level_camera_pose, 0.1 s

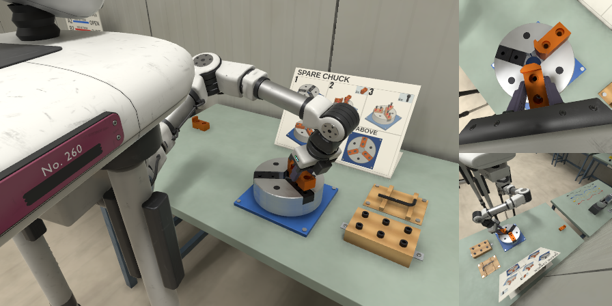R 170 489 682, -19 88 43, 92 0 40, 35. Base. Camera 1463, -2 52 85, 100 4 0
R543622420481588543592500540035 B500500500

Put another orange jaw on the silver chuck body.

R542623420481588543592500540000
